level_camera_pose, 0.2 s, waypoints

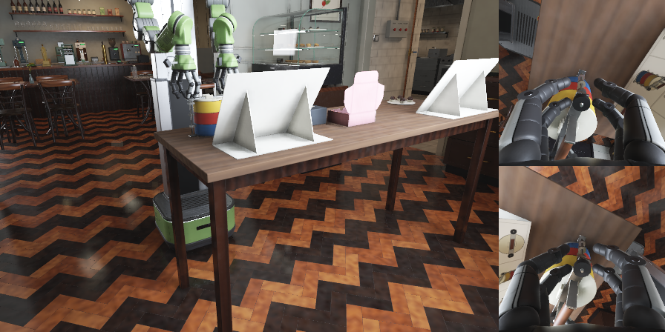R -250 169 1281, 0 100 0, -83 0 56, 34, tips 18 -25 147, 18 25 147, -18 25 146, -18 -25 147. L -95 169 1389, 0 100 0, 77 0 -64, 34, tips 18 25 147, 18 -25 146, -18 -25 147, -18 25 146. Base. Camera 1160, -1 34 94, 100 2 0
R437542570500600500417500556034t500500500i500500500m500500500r500500500 L476542597500600500577500436034t500500500i500500500m500500500r500500500 B500500500

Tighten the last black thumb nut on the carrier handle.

R439542570501600500402501519022t500508500i500492500m500493500r500509500 L474542598500600501598500478021t500491500i500508500m500508500r500492500
